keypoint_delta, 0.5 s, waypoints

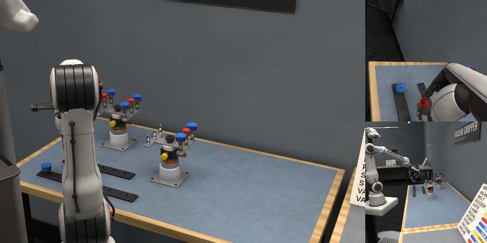R -379 789 1551, 0 100 1, -29 -1 96, 7, tips 22 47 176, 22 87 178, 10 64 89, -15 60 80, -31 60 72. Camera 917, 1 41 91, 100 -1 0

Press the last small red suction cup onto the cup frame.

R565400516498499503502500491t501511497i502489497m500500500r500500500l501499500
